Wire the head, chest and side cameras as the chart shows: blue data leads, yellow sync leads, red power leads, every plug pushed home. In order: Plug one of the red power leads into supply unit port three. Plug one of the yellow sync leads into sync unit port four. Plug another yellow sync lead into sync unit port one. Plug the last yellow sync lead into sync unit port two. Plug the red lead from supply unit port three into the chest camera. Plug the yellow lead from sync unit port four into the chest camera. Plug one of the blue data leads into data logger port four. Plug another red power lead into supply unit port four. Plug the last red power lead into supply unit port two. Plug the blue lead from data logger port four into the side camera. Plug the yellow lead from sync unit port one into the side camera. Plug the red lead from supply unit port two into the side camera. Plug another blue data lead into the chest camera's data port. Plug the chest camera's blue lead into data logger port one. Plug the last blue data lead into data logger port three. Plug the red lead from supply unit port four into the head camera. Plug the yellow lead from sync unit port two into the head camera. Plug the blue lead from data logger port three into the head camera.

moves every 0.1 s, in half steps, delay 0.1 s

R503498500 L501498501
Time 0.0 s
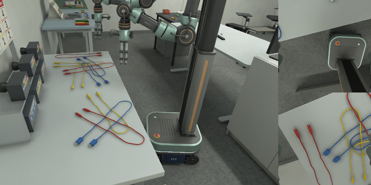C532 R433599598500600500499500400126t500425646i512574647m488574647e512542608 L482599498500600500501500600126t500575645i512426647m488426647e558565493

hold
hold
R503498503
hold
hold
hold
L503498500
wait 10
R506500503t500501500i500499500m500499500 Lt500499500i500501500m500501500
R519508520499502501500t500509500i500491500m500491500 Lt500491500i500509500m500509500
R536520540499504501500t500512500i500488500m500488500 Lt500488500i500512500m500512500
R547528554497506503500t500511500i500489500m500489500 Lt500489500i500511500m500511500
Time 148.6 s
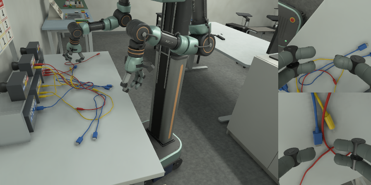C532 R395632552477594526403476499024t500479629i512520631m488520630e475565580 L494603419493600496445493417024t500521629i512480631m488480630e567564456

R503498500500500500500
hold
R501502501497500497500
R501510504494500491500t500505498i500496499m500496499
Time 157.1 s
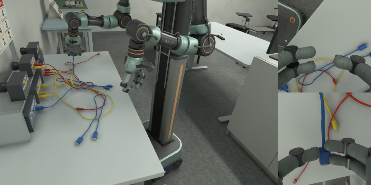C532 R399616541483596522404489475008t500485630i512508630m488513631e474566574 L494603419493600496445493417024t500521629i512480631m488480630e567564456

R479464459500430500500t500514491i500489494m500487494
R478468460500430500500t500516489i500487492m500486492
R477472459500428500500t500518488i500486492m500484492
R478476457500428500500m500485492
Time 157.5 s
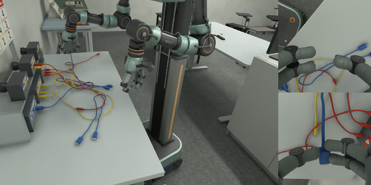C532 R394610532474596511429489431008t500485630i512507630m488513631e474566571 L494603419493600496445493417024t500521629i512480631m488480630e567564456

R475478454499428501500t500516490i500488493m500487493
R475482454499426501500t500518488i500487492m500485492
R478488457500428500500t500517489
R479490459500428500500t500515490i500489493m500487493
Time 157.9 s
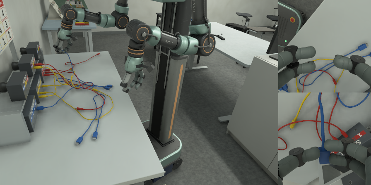C532 R389607522472596497473489404008t500485630i512507631m488513631e469566569 L494603419493600496445493417024t500521629i512480631m488480630e567564456

R477494459500428500500
R474498459500430500500
R462502458499440499500
R451504461497452500500
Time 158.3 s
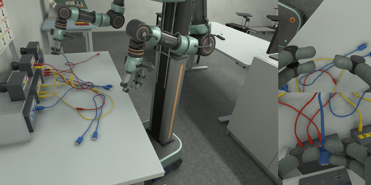C532 R381607511478596483525488404008t500485630i512507631m488513631e461564566 L494603419493600496445493417024t500521629i512480631m488480630e567564456

R447504474499474501500t500517489i500487492m500486492
R452504485500490500500t500519487i500486491m500484491
R472500494500498500500t500520486i500485490m500483490
Rt500517489i500487492m500485492
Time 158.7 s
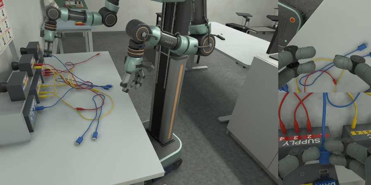C532 R373608508480596481533488406008t500485630i512507631m488513631e452561562 L494603419493600496445493417024t500521629i512480631m488480630e567564456

R503498503t500515490i500489493m500487493
R503498503
hold
hold
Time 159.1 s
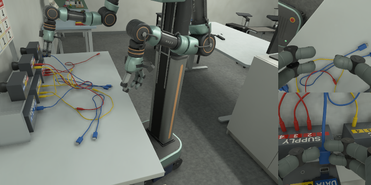C532 R373608508479596481533488406008t500485630i512507631m488513631e452561562 L494603419493600496445493417024t500521629i512480631m488480630e567564456

R500494500504502501500
R500492500507506502500
R497492497
R492496497
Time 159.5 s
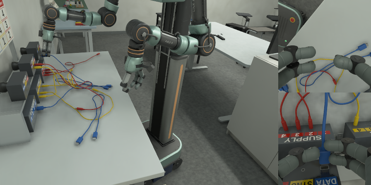C532 R373607508478596484531491405008t500485630i512507631m488513631e452561560 L494603419493600496445493417024t500521629i512480631m488480630e567564456

R489496497501502501500
R487496498
R490498498500500500500
R486496497t500517489i500487492m500486492
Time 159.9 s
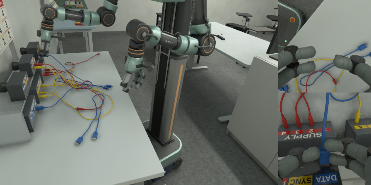C532 R371607508478596485530492405008t500485630i512507631m488513631e450560558 L494603419493600496445492417024t500521629i512480631m488480630e567564456

R485496496t500519487i500486491m500484491
R482494495t500520486i500484490m500483490
R482494495
hold
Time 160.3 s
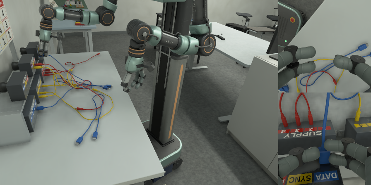C532 R369606507478596485530492405008t500485630i512507631m488513631e448559557 L494603419493600496445492417024t500521629i512480631m488480630e567564456

hold
hold
R497496500
R503496500t500516489i500489492m500487492
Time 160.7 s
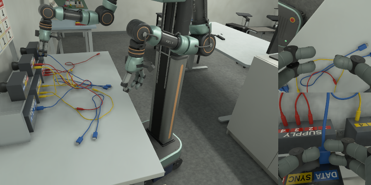C532 R369606507478596485530492405008t500485630i512507631m488513631e449559558 L494603419493600496445492417024t500521629i512480631m488480630e567564456

R504496501t500505495i500501497m500497496
Rt500496500i500511500m500505499
Rt500493501i500513501m500507500
Rt500493501i500512501m500508501
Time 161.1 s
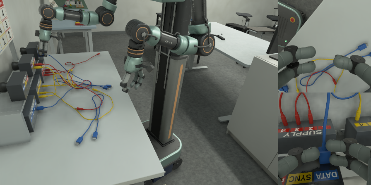C532 R369606507478596485530492405019t500481630i512517631m488517630e449560558 L494603419493600496445493417024t500521629i512480631m488480630e567564456

Rt500495499i500506500m500505500
Rt500499499i500502500m500502500
hold
R501500501t500501500i500499500m500499500
hold
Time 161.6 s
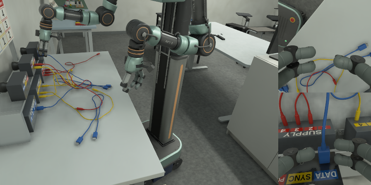C532 R369606507478596485530492405025t500479630i512520631m488520630e449560558 L494603419493600496445493417024t500521629i512480631m488480630e567564456

hold
hold
R517484506
R532470513
R548462521500502500500
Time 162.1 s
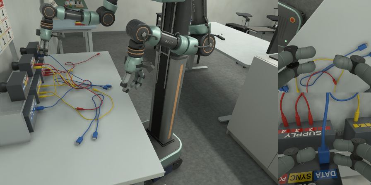C532 R372603508477596485530492405024t500479630i512520630m488520630e452561560 L494603419493600496445493417024t500521629i512480631m488480630e567564456

R558468528500508500500
R569496545500526500500
R574526559499542499500
R563544559497554500500
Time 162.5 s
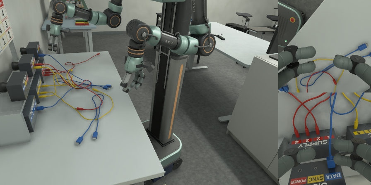C532 R386602517475596488514491401024t500479630i512520630m488520630e463565569 L494603419493600496445493417024t500521629i512480631m488480630e567564456

R546548550497562500500
R532548539497566500500
R524544530500568500500
R517542526500568500500
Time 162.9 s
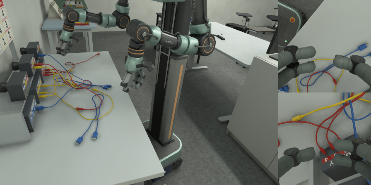C532 R393613526472596501462490408024t500479630i512520630m488520630e474566572 L494603419493600496445493417024t500521629i512480631m488480630e567564456

R512542521500566500500
R510540521499566501500
R507536518499566501500
R504536518499564501500
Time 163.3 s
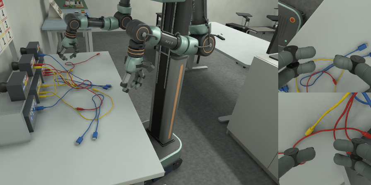C532 R395621530474596511428489431024t500479630i512520630m488520630e476567568 L494603419493600496445493417024t500521629i512480631m488480630e567564456

R503536517500564500500
R500534517500560500500
R498530513499554501500
R500524511500544503500
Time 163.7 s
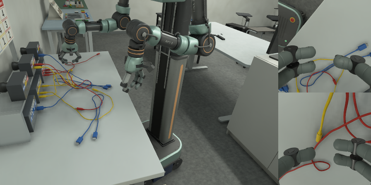C532 R395628534481596521406489468024t500479630i512520630m488520630e472566565 L494603419493600496445493417024t500521629i512480631m488480630e567564456

R501516510501532501500
R503506506500516500500
hold
R501498501500500500500
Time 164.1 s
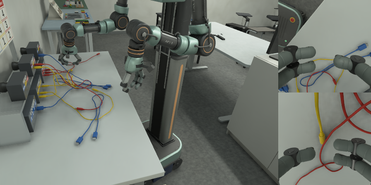C532 R395631535484596524402488482024t500479630i512520630m488520630e471566564 L494603419493600496445493417024t500521629i512480631m488480630e567564456

hold
R501500501497500500500t500504500i500496500m500497500
R501506504490498498500t500504498i500497499m500497499
R498512507483498497500t500503500i500497500m500497500
R497516508476496495500t500504498i500497499m500497499
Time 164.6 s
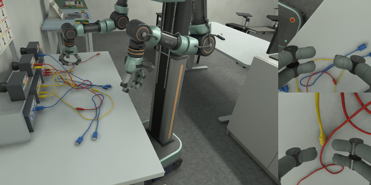C532 R394633535485598516402488482017t500482629i512517630m488517630e470566568 L494603419493600496445493417024t500521629i512480631m488480630e567564456

R498516510473496495500t500508496i500493497m500493497
R498518510472496494500t500500499i500499500m500499500
R497518508472496494500t500498502i500502501m500501501
R497520508473496495500
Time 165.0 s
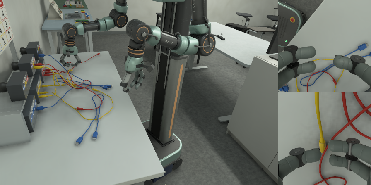C532 R394637537489599496402489481014t500484628i512515630m488515629e467564578 L494603419493600496445493417024t500521629i512480631m488480630e567564456

R498524507476496495500t500498502i500502501
R501530504483498497500m500501501
R503534503490498498500
R504524501
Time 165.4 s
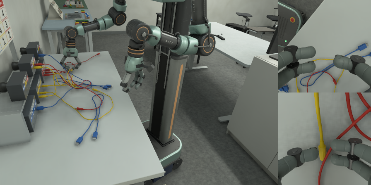C532 R394643537492599486402489481016t500483629i512516630m488516630e466563583 L494603419493600496445493417024t500521629i512480631m488480630e567564456

hold
hold
R501498501
hold
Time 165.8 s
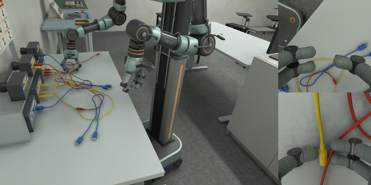C532 R394644537491599485403489481016t500483629i512516630m488516631e466563583 L494603419493600496445493417024t500521629i512480631m488480630e567564456

hold
Rt500502500i500499500m500498500
Rt500505500i500495500m500495500
hold
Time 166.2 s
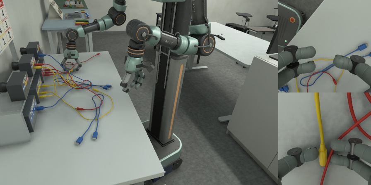C532 R394644537491599485403489481013t500485629i512515630m488515631e466563583 L494603419493600496445493417024t500521629i512480631m488480630e567564456

Rt500504500i500495500m500495500
Rt500498500i500495500m500494499
Ri500495500m500494499
Ri500495500m500494499
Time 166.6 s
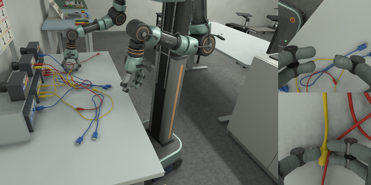C532 R394644537491599485403489481008t500485630i512510631m488511631e466563583 L494603419493600496445493417024t500521629i512480631m488480630e567564456

Ri500495500m500494499
Ri500495500m500494500
Ri500495500
Ri500495500m500499500
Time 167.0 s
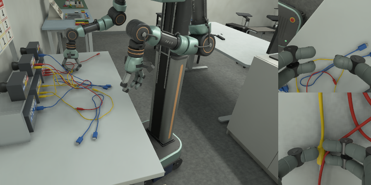C532 R393644537491599485403489481005t500483630i512504631m488507631e466563582 L494603419493600496445493417024t500521629i512480631m488480630e567564456

Rt500508496i500497497m500496497
Rt500511495i500495496m500494496
Rt500508496i500497497m500495497
Rt500507497m500493497
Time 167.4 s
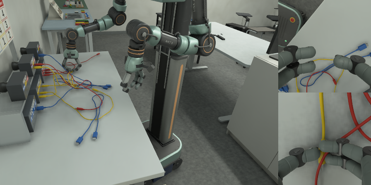C532 R394644537492599485403489481000t500486629i512500628m488508632e466563583 L494603419493600496445493417024t500521629i512480631m488480630e567564456

R503502500501502501500t500507497m500492496
R504502499507504502500t500507497i500499500m500491496
R507502499510506502500t500507497i500498500m500490495
R511502497513506502500t500507496m500489494
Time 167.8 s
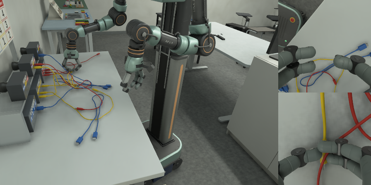C532 R394644537490599490402489483000t500489628i512499628m488510633e467564581 L494603419493600496445493417024t500521629i512480631m488480630e567564456

R513502499514506503500
R513502499514506503500t500508496i500497498m500487492
R513502499514506503500
R513502499514506503500
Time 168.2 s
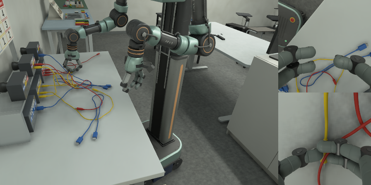C532 R396644537488599501402488486000t500490628i512498628m488510634e469565576 L494603419493600496445493417024t500521629i512480631m488480630e567564456

R513502499514506503500t500508495i500496498m500485491
R513502499514508500500
R511504497514508500500t500508496m500485491
R508508500513506502500i500496498
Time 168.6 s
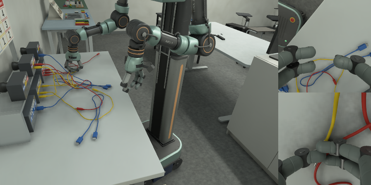C532 R398644536487598512401488490000t500494625i512497627m488505630e471566571 L494603419493600496445493417024t500521629i512480631m488480630e567564456

R508510500t500505499i500497499m500491495
R508510500m500490495
Rt500505499i500496498
Rt500505498m500489494
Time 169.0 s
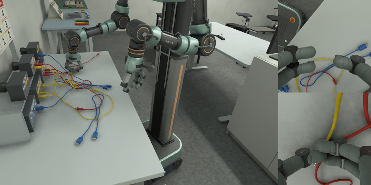C532 R398644536486598514401487490000t500494625i512497628m488506631e471566569 L494603419493600496445493417024t500521629i512480631m488480630e567564456

Rt500506498i500495497m500488494
R507512502t500504499i500497498m500490495
R507514502t500498501i500506501m500498498
R508516503t500491503i500514502m500507499
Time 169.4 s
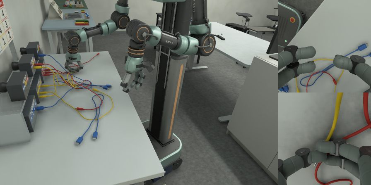C532 R398644536486598514401487490000t500494625i512499627m488506630e471566569 L494603419493600496445493417024t500521629i512480631m488480630e567564456

Rt500488505m500511500
Rt500487506i500518504m500511501
Rt500487507i500519506m500508501
Rt500494503i500519507
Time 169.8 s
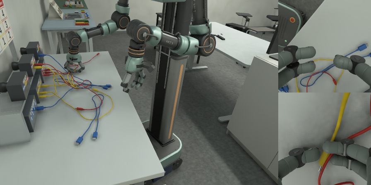C532 R399645536486598513401488490014t500482629i512511626m488517631e472566569 L494603419493600496445493417024t500521629i512480631m488480630e567564456

Rt500506500i500506506
Rt500508500i500501504
hold
Rt500505500i500499503
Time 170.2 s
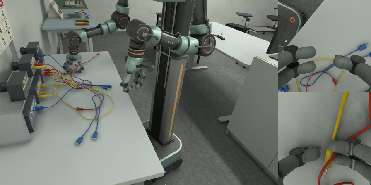C532 R398645536486598513401487490011t500488629i512513627m488519631e472566569 L494603419493600496445493417024t500521629i512480631m488480630e567564456

Ri500499503
R503506506501500499500t500502500i500499504
Rt500503500i500499504
Ri500499504
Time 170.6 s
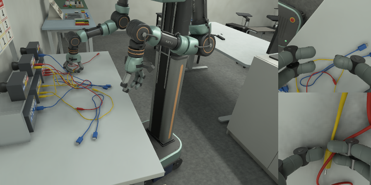C532 R398645536486598514401487490007t500491630i512511628m488519631e472566569 L494603419493600496445493417024t500521629i512480631m488480630e567564456

R506508506t500503500i500498503
Rt500503500i500498503
Rt500499500i500498503
Ri500498503
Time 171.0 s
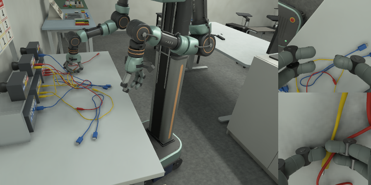C532 R398645536486598513401487490003t500493630i512508628m488519631e472566568 L494603419493600496445493417024t500521629i512480631m488480630e567564456

hold
Rt500499500i500498503
hold
Ri500498503
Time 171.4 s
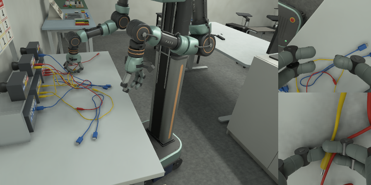C532 R399645536486598514401488490003t500492629i512505629m488519631e472566568 L494603419493600496445493417024t500521629i512480631m488480630e567564456

Rt500499500i500497501
Ri500496501
hold
Rt500502499i500499500m500497499
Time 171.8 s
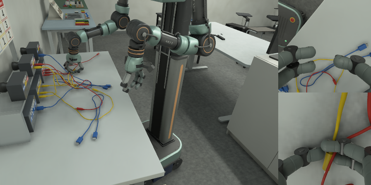C532 R398645536486598514401488490002t500491629i512503630m488519631e472566568 L494603419493600496445493417024t500521629i512480631m488480630e567564456

Rt500508495i500495497m500492497
Rt500506496i500498498m500493497
Rt500496499i500506500m500498498
Rt500487503i500514502m500502501
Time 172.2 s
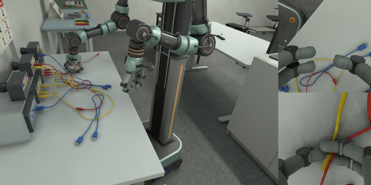C532 R398646536487598514401488490001t500492627i512504628m488517630e472566568 L494603419493600496445493417024t500521629i512480631m488480630e567564456

Rt500485502i500514502m500503501
Ri500518503m500503501
Rt500490502i500515502m500503500
Rt500492503i500513502
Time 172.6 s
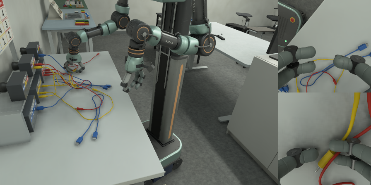C532 R399646536487598514401488490020t500482628i512518630m488520631e472566569 L494603419493600496445493417024t500521629i512480631m488480630e567564456

Rt500493503i500510502
Rt500494503
Rt500494503i500504501m500499500
R503488503t500494504i500502501m500498500
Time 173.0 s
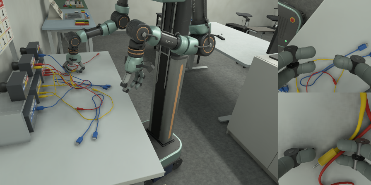C532 R398646536487598514401488490027t500479628i512525630m488522631e471566569 L494603419493600496445493417024t500521629i512480631m488480630e567564456

R504464501i500501501
R501446501t500499502i500499502m500497500
R500440500t500504499i500498501
R500456500i500497500
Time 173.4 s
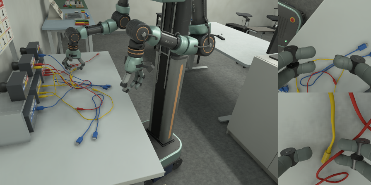C532 R399637537487598514401488490030t500475631i512524632m488520631e473566571 L494603419493600496445493417024t500521629i512480631m488480630e567564456

Ri500497500m500498499
R501494501t500502499i500497500
Ri500496499
hold
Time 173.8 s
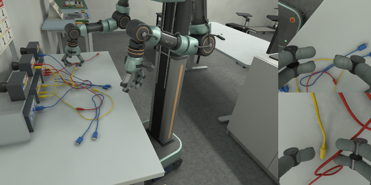C532 R399634536487598514401488490024t500479630i512521632m488519631e473566571 L494603419493600496445493417024t500521629i512480631m488480630e567564456

Ri500497499
R497500503500498500500i500497499m500500499
R480500508500490497500
R462500512501480496500
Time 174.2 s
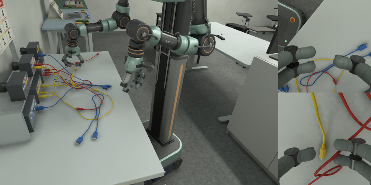C532 R397634537487598514401489487023t500479630i512519631m488519630e471566572 L494603419493600496445493417024t500521629i512480631m488480630e567564456

R452502513500476494500
R450504515502474493500i500501500m500501501
R455504513503476494500
R463502511501480496500
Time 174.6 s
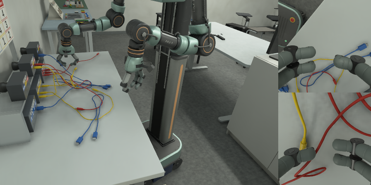C532 R387635540489599513405494470023t500479630i512519631m488519630e461564572 L494603419493600496445493417024t500521629i512480631m488480630e567564456

R480500505i500501500
R494498503500496500500
hold
hold
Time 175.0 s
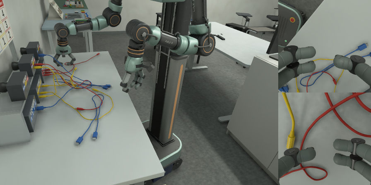C532 R384635540490599513406495465023t500479630i512520631m488520631e459563572 L494603419493600496445493417024t500521629i512480631m488480630e567564456

hold
Rt500494500i500506500m500506500
Rt500487502i500514503m500514503
Rt500484508i500519512m500519512
